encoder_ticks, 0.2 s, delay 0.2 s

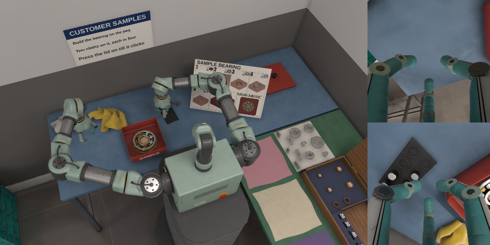R joints 97 7 -103 79 -110 96 110, 533 15 90, 0 0 -100, -35 94 0, 29, tips 0 -23 147, 20 11 147, -19 11 146. L joints 110 64 -105 91 -119 114 -94, 485 438 165, 0 0 -100, 12 -99 0, 45, tips 0 30 147, 27 -15 146, -26 -15 147. Torso joints 306. Base. Camera -448 269 1560, 50 -19 -84, -35 -94 1
3156,2130,882,2943,797,3140,3303,29,0,-23,147,20,11,147,-19,11,146,3297,2775,857,3088,692,3341,978,45,0,30,147,27,-15,146,-26,-15,147,306,0,0,2048

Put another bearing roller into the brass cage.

3104,2139,859,2881,782,3097,3258,29,0,-22,147,19,11,147,-19,11,146,3297,2776,857,3088,692,3341,978,44,0,30,147,26,-15,147,-27,-15,147,306,0,0,2048
